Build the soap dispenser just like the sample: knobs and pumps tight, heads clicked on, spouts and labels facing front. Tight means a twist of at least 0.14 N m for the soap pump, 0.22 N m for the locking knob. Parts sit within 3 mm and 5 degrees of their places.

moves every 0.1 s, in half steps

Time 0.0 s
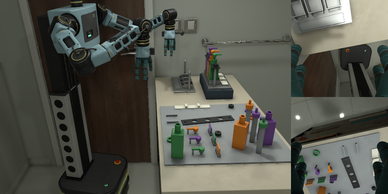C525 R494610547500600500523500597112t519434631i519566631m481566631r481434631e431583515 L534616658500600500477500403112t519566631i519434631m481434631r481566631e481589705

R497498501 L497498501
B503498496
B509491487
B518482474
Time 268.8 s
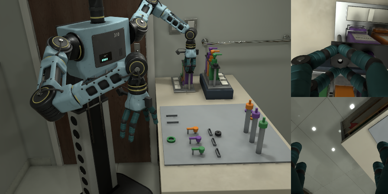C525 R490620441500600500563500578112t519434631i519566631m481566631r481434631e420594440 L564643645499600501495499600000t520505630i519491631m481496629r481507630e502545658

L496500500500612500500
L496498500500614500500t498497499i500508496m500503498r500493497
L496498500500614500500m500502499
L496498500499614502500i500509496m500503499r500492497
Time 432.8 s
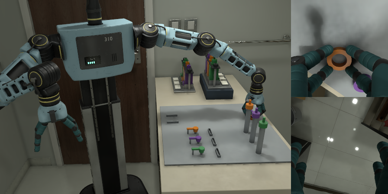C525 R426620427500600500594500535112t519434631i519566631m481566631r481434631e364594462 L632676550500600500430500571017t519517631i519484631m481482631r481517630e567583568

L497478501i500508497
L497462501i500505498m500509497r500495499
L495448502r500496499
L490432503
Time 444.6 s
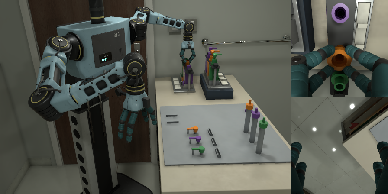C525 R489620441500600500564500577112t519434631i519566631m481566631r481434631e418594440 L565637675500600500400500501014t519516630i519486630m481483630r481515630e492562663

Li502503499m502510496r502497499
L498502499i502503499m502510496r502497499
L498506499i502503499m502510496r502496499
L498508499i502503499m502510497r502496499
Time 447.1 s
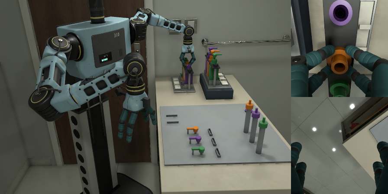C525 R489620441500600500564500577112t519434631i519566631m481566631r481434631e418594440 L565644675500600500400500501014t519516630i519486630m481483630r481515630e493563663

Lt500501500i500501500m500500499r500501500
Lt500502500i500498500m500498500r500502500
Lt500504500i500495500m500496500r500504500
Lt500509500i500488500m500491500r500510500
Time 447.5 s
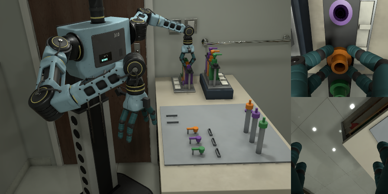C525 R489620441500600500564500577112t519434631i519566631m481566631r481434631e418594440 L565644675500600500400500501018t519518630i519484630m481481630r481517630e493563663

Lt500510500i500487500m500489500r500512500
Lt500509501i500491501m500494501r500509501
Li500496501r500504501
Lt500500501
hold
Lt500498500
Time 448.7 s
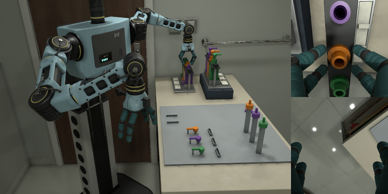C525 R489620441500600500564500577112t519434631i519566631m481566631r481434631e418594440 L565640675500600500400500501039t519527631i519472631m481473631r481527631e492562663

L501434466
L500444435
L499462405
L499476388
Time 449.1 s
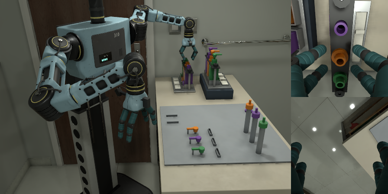C525 R489620441500600500564500577112t519434631i519566631m481566631r481434631e418594440 L565630667501600500400501501039t519527631i519472631m481473631r481527631e490558662

L501484380
L502486380e518500498
L502490391
L501492406
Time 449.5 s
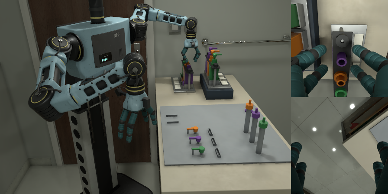C525 R489620441500600500564500577112t519434631i519566631m481566631r481434631e418594440 L566628649501600500400501501039t519527631i519472631m481473631r481527631e492557662

L502494425
L501496444
L499496465
hold
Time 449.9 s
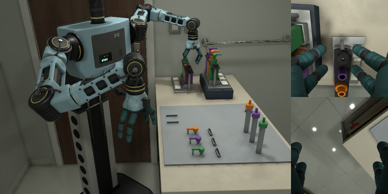C525 R489620441500600500564500577112t519434631i519566631m481566631r481434631e418594440 L567627636500600500400500501039t519527631i519472631m481473631r481527631e495557662

hold
hold
hold
B500500497
B501500487
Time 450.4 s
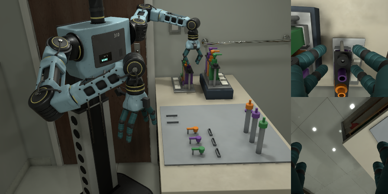C525 R488620441500600500564500577112t519434631i519566631m481566631r481434631e418594440 L567627635500600500400500501039t519527631i519472631m481473631r481527631e496557662

B502501472
B502501457
B503501445
B504501436
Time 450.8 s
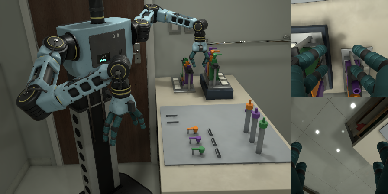C525 R475620435500600500573500569112t519434631i519566631m481566631r481434631e405594443 L576627619500600499401500513039t519527631i519472631m481473631r481527631e508557654

B504501430
B504501426
B504501426
B504502430
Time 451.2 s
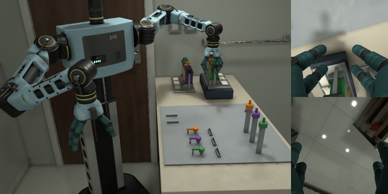C525 R449620428500600500586500552112t519434631i519566631m481566631r481434631e382594451 L586627587500600500406500534039t519527631i519472631m481473631r481527631e528557635

B503502437
B503501447
B502500459
B501500473
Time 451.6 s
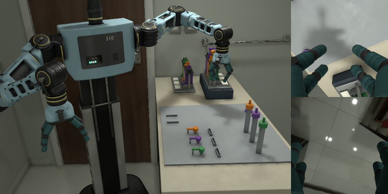C525 R429620428500600500593500537112t519434631i519566631m481566631r481434631e367594461 L590627562500600500412500548039t519527631i519472631m481473631r481527631e540557619

B500500488
hold
hold
hold
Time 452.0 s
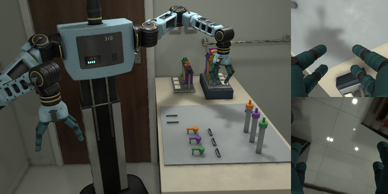C525 R426620428500600500594500535112t519434631i519566631m481566631r481434631e365594462 L590627559500600500414500550039t519527631i519472631m481473631r481527631e541557617

hold
hold
hold
hold
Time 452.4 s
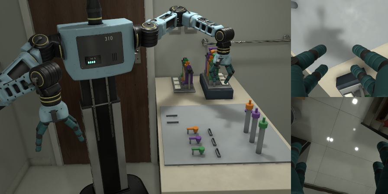C525 R426620428500600500594500535112t519434631i519566631m481566631r481434631e365594462 L590627559500600500414500550039t519527631i519472631m481473631r481527631e541557617

L509506506
L522512509
L539520511
L551526512500502500500
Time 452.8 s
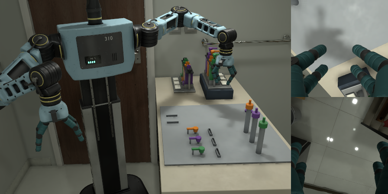C525 R426620428500600500594500535112t519434631i519566631m481566631r481434631e365594462 L594629560500600499414500550039t519527631i519472631m481473631r481527631e543558616

L567536516
L579544518
L589548520501502498500
L591548521
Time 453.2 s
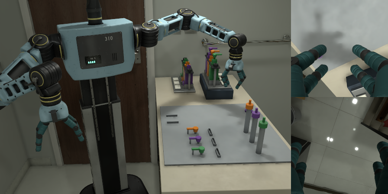C525 R426620428500600500594500535112t519434631i519566631m481566631r481434631e365594462 L608637563499600499414499551039t519527631i519472631m481473631r481527631e549560610

L589548520
L584550521500502496500
L580560521
L575568521
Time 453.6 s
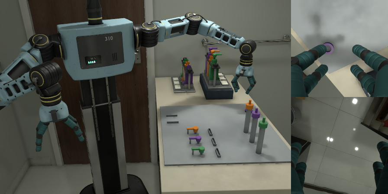C525 R426620428500600500594500535112t519434631i519566631m481566631r481434631e365594462 L623647566499600499415500552039t519527631i519472631m481473631r481527631e557565601

L568578518501502498500
L557584514
L541582510
L527574507
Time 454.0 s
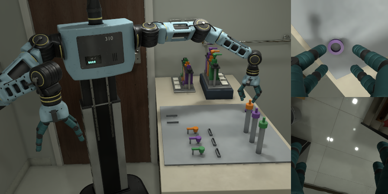C525 R427620428500600500594500535112t519434631i519566631m481566631r481434631e365594462 L632661568498600499415499553039t519527631i519472631m481473631r481527631e565571587

L516558504
L507544503
L503526503
hold
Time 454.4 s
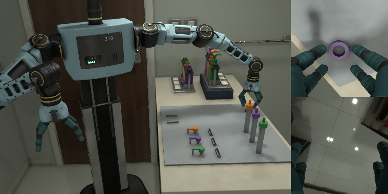C525 R426620428500600500594500535112t519434631i519566631m481566631r481434631e364594462 L634668568499600499415500553039t519527631i519472631m481473631r481527631e567576579

L499504502501500498500
hold
L497498501
hold
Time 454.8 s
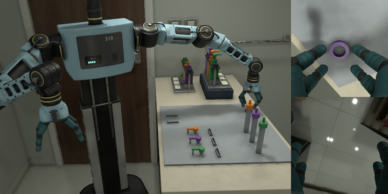C525 R426620428500600500594500535112t519434631i519566631m481566631r481434631e365594462 L634669568500600500415500553039t519527631i519472631m481473631r481527631e567577578

hold
hold
L498504499
L498510499
L498516499
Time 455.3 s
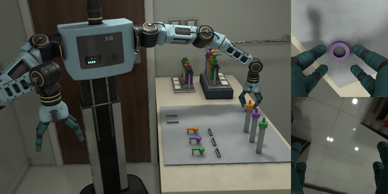C525 R426620428500600500594500535112t519434631i519566631m481566631r481434631e365594462 L634669568500600500415500553039t519527631i519472631m481473631r481527631e567577578

L498520499
L498522499
L498522499
L497520501
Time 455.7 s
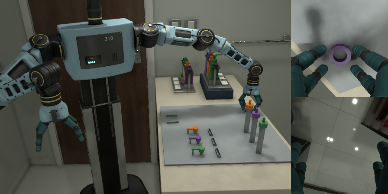C525 R426620428500600500594500535112t519434631i519566631m481566631r481434631e365594462 L634673568500600500415500553039t519527631i519472631m481473631r481527631e567580574

L497516501
L497510501
L498506499
hold
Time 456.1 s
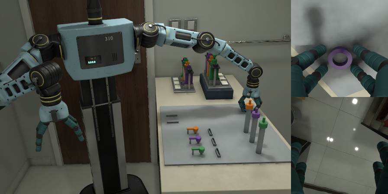C525 R426620428500600500594500535112t519434631i519566631m481566631r481434631e365594462 L634676568500600499415500553039t519527631i519472631m481473631r481527631e567583572

L497500501
hold
hold
Lt500494500i500506500m500505500r500495500
hold
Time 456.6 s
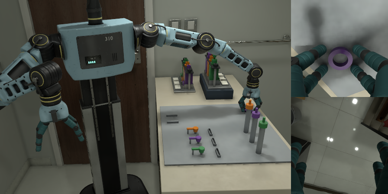C525 R426620428500600500594500535112t519434631i519566631m481566631r481434631e365594462 L634676568500600500415500553037t519526631i519473631m481473631r481526631e567583572

Lt500494500m500505500r500495500
Lt500494500i500506500m500505500r500495500
Lt500494500i500506500m500505500r500495500
Lt500494500i500506500m500505500r500495500
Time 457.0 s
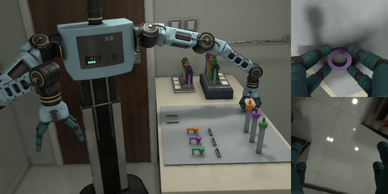C525 R426620428500600500594500535112t519434631i519566631m481566631r481434631e365594462 L634676568500600500415500553024t519519631i519479631m481479631r481521631e567583572

Lt500494500i500506500m500505500r500495500
Lt500498499i500503499m500503499r500498499
Lt500495498i500508497m500508497r500493498
Lt500493496i500511495m500511495r500490496
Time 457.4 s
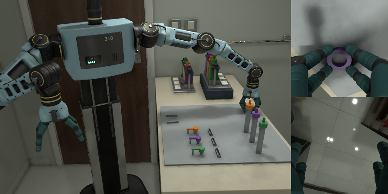C525 R426620428500600500594500535112t519434631i519566631m481566631r481434631e365594462 L634676568500600500415500553017t519516631i519483631m481481631r481518631e567583572

Lm500510496
Lt499494498i500509497m500509497
Lt499496499
Lm500506498
